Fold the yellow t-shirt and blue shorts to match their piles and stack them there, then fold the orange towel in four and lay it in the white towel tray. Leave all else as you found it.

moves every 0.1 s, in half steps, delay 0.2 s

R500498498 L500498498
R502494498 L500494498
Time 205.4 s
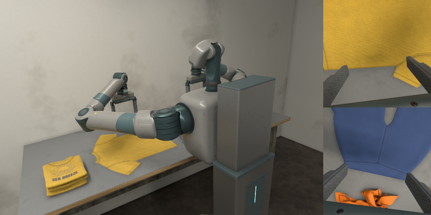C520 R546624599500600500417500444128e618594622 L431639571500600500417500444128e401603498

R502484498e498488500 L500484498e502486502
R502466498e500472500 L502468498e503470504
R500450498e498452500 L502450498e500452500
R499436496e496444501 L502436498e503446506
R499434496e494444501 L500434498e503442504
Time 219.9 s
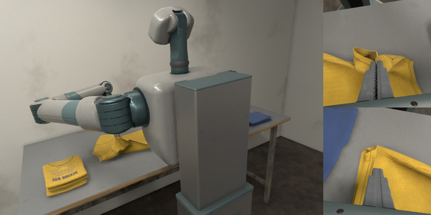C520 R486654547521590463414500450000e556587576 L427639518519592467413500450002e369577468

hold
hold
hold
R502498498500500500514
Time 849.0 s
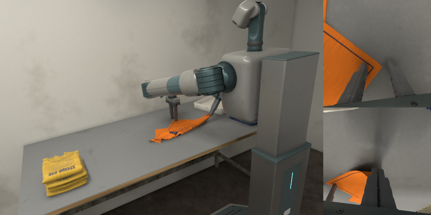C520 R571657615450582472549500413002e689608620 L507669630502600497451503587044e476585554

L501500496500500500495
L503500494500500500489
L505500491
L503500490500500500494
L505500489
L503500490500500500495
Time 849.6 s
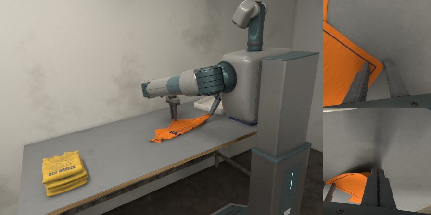C520 R571657615450582472549500413002e689608620 L508669630502600497451503587027e476585553

L505500489
L503500490500500500494
L505500489
L503500490500500500495
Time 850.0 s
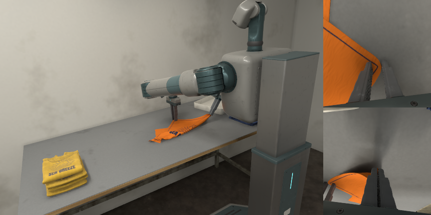C520 R571657615450582472549500413002e689608620 L508669628501600497451503587016e475586553

L505500489
L503500490500500500497
L503500490
L503500490500500500495
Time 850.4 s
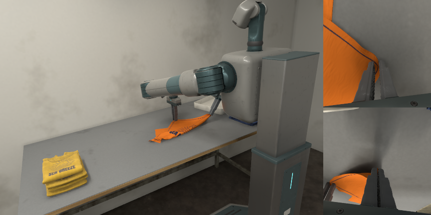C520 R571657615450582472549500413002e689608620 L509669627501600497451503587005e475586552

L503500490
L503500492
hold
hold
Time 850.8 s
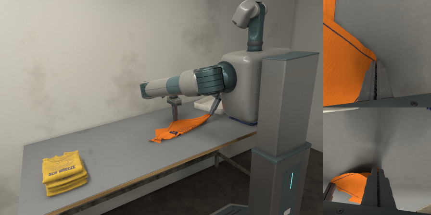C520 R571657615450582472549500413002e689608620 L509669626501600497451503587002e474586552

hold
L501494496
L501486494
L501474494
L501466494
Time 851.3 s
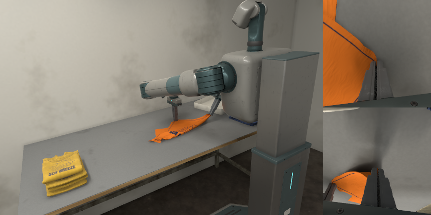C520 R571657615450582472549500413002e689608620 L510669626501600497451503587002e474585551

L503460494
L503458492
L503458492e492474499
L503460492
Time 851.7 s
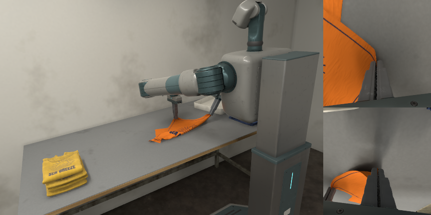C520 R571657615450582472549500413002e689608620 L510663625501600497451503587002e473583551

L501472494
hold
hold
hold
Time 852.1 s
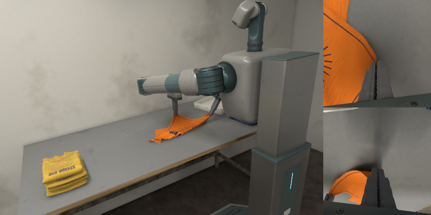C520 R571657615450582472549500413002e689608620 L510658624501600497451503587002e471579551

R500488498 L499486496502500500500
R500476498 L499474494
R498464498 L497464494504500499500
R498458498502498502500 L495460493504500497500
R494456499 L492456489505500495500
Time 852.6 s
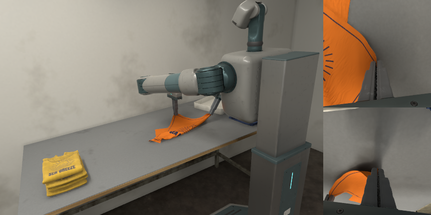C520 R571655615450582472549500413002e689607621 L510656624501600498451503587002e470578550

R492452501502500502500 L488452487505500495500
R488448504502500502500 L486448484507500493500
R487444506 L483444482509500491500
R485440508501500504500 L479440477511500488500
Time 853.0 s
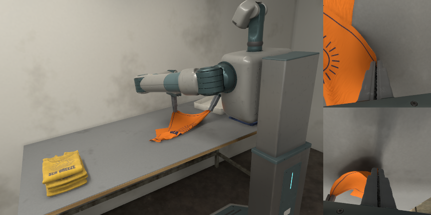C520 R570648616449582473549502413002e688604623 L509648623503600501451501587002e466575547

R481438509501500504500 L476438475510500486500
R479436511 L472436472512500484500
R474434516503500504500 L472436470514500482500e451482436
R470434520503500506500 L469434468515500480500
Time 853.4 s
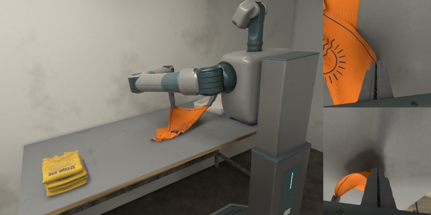C520 R568638618448581473549503413002e685601625 L506639620510599507451499587002e458572538

R467432521 L469430466517500477500
R465430523501500506500 L469428464517502475500
R461428526 L467428462517502475500
R459426528503500506500 L465428464519502475500
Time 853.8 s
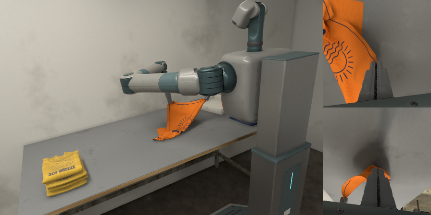C520 R563627621446580474549505413002e679597629 L501628615521596516450497587002e450569525

R455424528503500506500 L465426466519502475500
R456426530503500506500 L466424470519502475500
R454426533503500506500e445462524 L468422474517502477500
R454426535503500506500 L471424478517502479500
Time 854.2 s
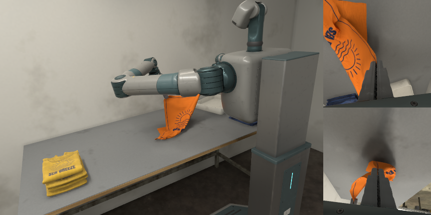C520 R556615626443578475549507413002e671592633 L495616609535590525451494587002e443569511

R454426535503500506500 L472424484515502480500
R456424534503500506500 L472424490514502482500e489488465
R460424534 L473424496512502484500
R464426535503500504500 L476426503513500488500
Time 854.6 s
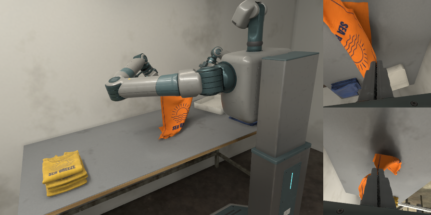C520 R548603632441577475549509413002e663586636 L490603606546583533451492587002e440568502

R468426535503500504500 L479426511511500492500
R472426534505500503500 L482428519
R478426533 L483428525506500499500
R482428533505500503500 L484430530504500501500
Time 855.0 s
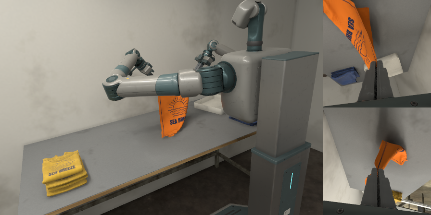C520 R541591638440576476549511414002e654578639 L485591607551577538451490586002e440565501

R484432532 L482430533506500501500
R482432533 L484432532505500503500
R482436533504500501500 L482434533505500503500
R482438533 L482438533e516458540
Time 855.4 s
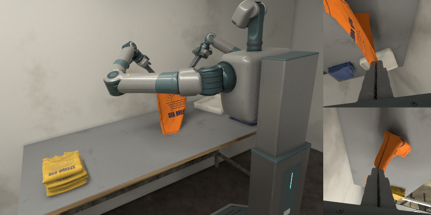C520 R538579644439576477549513414002e648571640 L482579612551576540451487586002e442560507

R482440533504500501500 L482440533504500501500e518460542
R482442533 L484444532
R484448530502502502500e464460501 L484448530504498501500
R484450530505502503500 L486448530
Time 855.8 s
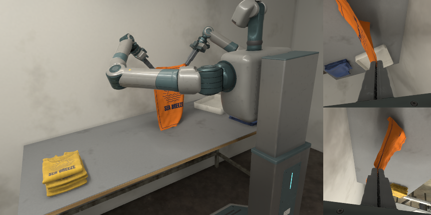C520 R534569650439576478549515414002e642564640 L478569618551576541451485586002e444554513

R484454528 L486452528503498504500
R485460526 L488458528503500504500
R489464524 L489462524
R492476515 L494474517502500502500
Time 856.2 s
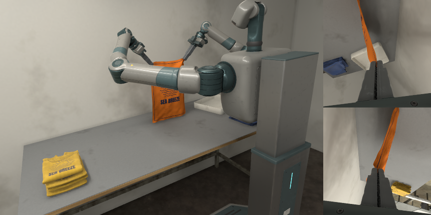C520 R531561655438575479549517414002e637557640 L475561623550576543451484586002e447548519

R497486506 L497486506
hold
hold
hold
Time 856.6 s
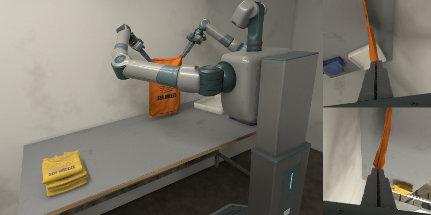C520 R529557658438575480548517414002e635554639 L474558626549576543451483586002e448546521

hold
hold
hold
hold
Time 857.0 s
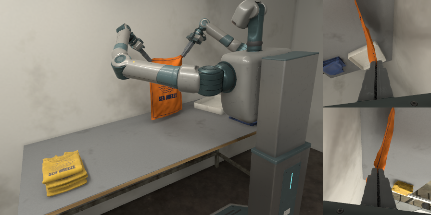C520 R529557658437575480548517414002e635554639 L474557626549576543451483585002e448546521

hold
hold
hold
hold
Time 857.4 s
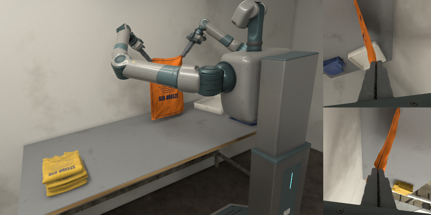C520 R529557658437575480548517414002e635554639 L474557626549576543451483586002e448546521

hold
hold
R507502491 L505502491
R512508484 L510508484
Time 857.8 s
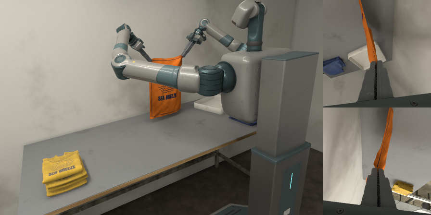C520 R529557658437575480548517414002e635554639 L474557626549576543451483586002e448546521

R517514477 L513514476500500498500
R519516473498498498500 L514516472498500498500
R520520469 L516520470
R519522465496498499500 L520522467498500498500
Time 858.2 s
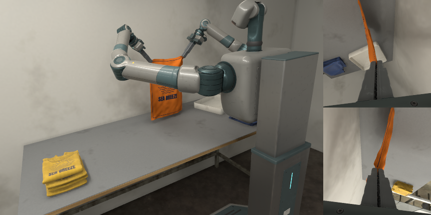C520 R531559656437575480548517414002e638557640 L475559623549576543451483585002e447548518

R521526465496500499500 L519524465498500498500
R523526462 L521526461497502496500
R525528460496500499500 L525530458495502497500
R527532458495500497500 L524534456
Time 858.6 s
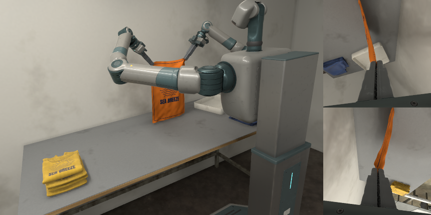C520 R534563650438576478549515414002e642561640 L478563618550576542451484586002e444552513

R528534456495500497500 L526536456494500497500
R528538454494498497500 L526538452494500497500e487520465
R528540452494498497500e532530498 L528540452494500497500
R529544450494498497500 L527542450494500497500
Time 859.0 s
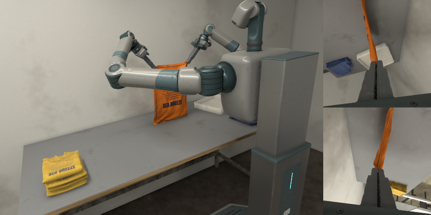C520 R538569644439576477548513413002e647567640 L482569611551576540451487586002e442556507

R529544450494500497500 L529544450493502495500
R531546447492500497500 L529544448493502495500
R531548447491500495500 L531548447493500495500
R531550447491498495500 L533550447492500497500
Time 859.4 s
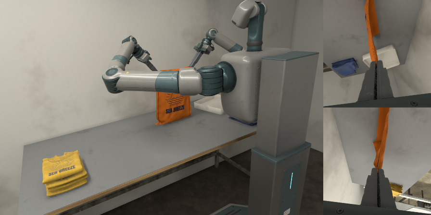C520 R543577635441576474549509413002e654572640 L486577603553576537451492587002e439560500

R531550445493498495500 L533552445492500497500
R533550443493498495500 L533552443491502495500
R532552441491500495500 L533552443491500495500
R532552441489500495500 L534550441491500493500e494520458
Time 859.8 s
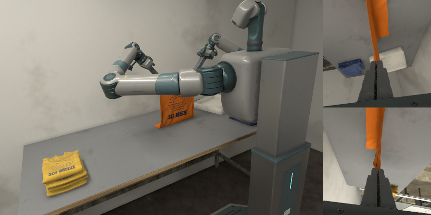C520 R548585627443577471549503413002e659578638 L491586594554577534450496587002e438564492

R532552441489500493500 L534550441489500493500
R535552443489498493500 L535552443489502493500
R533552443487498494500 L533554443487502494500
R533554443487500494500 L533552443487500494500
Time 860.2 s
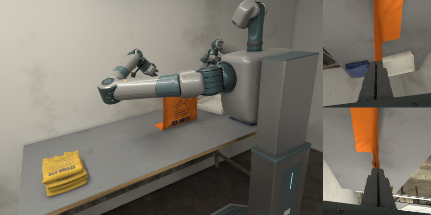C520 R553594617445577467549497413002e665584636 L497594585557576530450503587002e437567485

R533552443487500494500 L533552443487500494500
R533552443487500494500e530526486 L533550445489500493500
R533552445487498494500 L531550445489500493500
R531550447489498493500 L529550448489500493500
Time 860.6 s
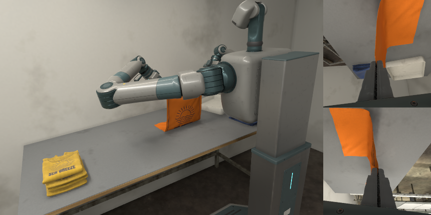C520 R558603608448576461549489413002e671590634 L502604576560576525450511586002e437571479

R529550450489500493500 L527548448487500494500
R529548450489500493500 L527548450487502494500
R528548452489500493500 L528544452489502493500e501508478
R526544456489500493500 L526544454489500493500e503512479
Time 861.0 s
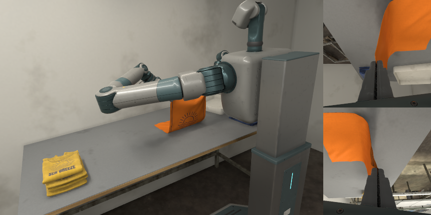C520 R563612599451575456549482414002e675594631 L507612567563575520451518585002e437574473

R525542458489500493500 L526542456489500493500e501508480
R525542458489500493500 L525540458489500493500e502512484
R523540461489500493500 L523538461489500493500e502512486
R521536463489500493500 L521536463489500495500e502514486
